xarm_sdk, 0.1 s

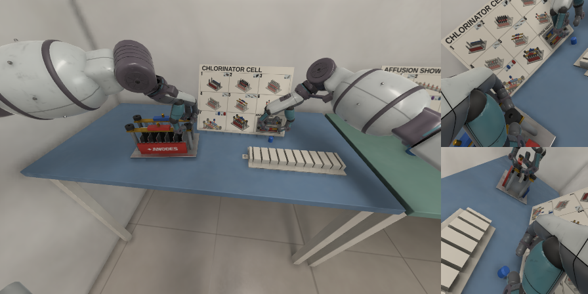R 834 15 56, 1 0 -100, -20 98 0, 19, tips 25 31 133, 25 86 135, 9 54 93. L 644 318 112, -1 0 -100, -100 9 1, 14, tips 24 -34 133, 26 -79 135, 9 -56 87. Camera 257 31 416, 71 28 -65, 37 -93 0
right.set_servo_cartesian([833.6, 15.5, 56.0, -179.8, 0.3, -168.3])
right.set_gripper_position(136)
right.move_thumb(24.5, 30.5, 133.4)
right.move_index(25.3, 85.8, 134.7)
right.move_middle(8.7, 54.3, 92.6)
left.set_servo_cartesian([644.2, 318.5, 112.3, 179.5, -0.1, -95.4])
left.set_gripper_position(96)
left.move_thumb(24.3, -33.8, 133.3)
left.move_index(26.1, -79.1, 134.5)
left.move_middle(8.8, -56.2, 86.5)

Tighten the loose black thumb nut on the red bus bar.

right.set_servo_cartesian([833.7, 15.5, 55.8, -179.8, 0.3, -168.3])
right.move_thumb(24.6, 30.7, 133.3)
right.move_index(25.0, 85.9, 134.7)
right.move_middle(8.7, 54.7, 92.2)
left.set_servo_cartesian([644.7, 318.6, 112.2, 179.5, -0.1, -95.3])
left.set_gripper_position(0)
left.move_thumb(22.4, -40.2, 131.3)
left.move_index(29.2, -74.2, 132.6)
left.move_middle(8.8, -56.2, 86.2)
